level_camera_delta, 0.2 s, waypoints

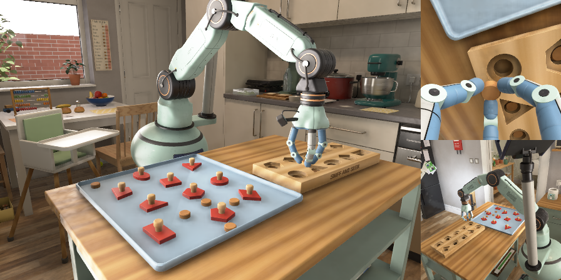R 259 262 760, -1 100 0, 15 1 99, 20, tips 0 -18 146, 15 9 146, -16 9 146. Base. Camera 1224, 0 26 97, 100 0 0

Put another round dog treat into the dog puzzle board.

R538501534501502499485t500507497i490495495m510494495
